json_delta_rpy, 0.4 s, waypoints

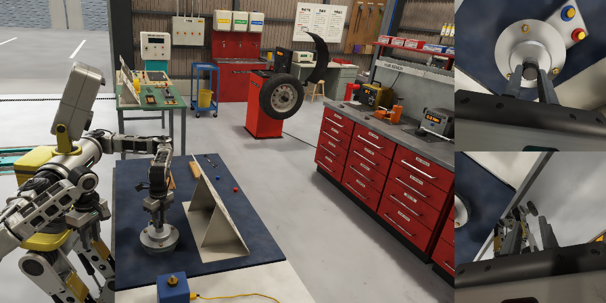R 263 -332 231, 0 0 -100, -35 -94 0, 29. L 397 -64 113, 0 0 -100, 55 84 0, 26. Base. Camera 657 -1073 886, -2 91 -41, 100 5 6

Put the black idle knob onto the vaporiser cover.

{"right": {"position": {"x": 0.6, "y": 0.6, "z": -0.5}, "rotation": {"roll": -0.1, "pitch": 0.0, "yaw": 0.2}}, "left": {"rotation": {"roll": 0.2, "pitch": 0.1, "yaw": -10.6}, "grip": 0.18}, "base": {"forward": 0.6, "left": 0.0, "turn_left": 0.0}}
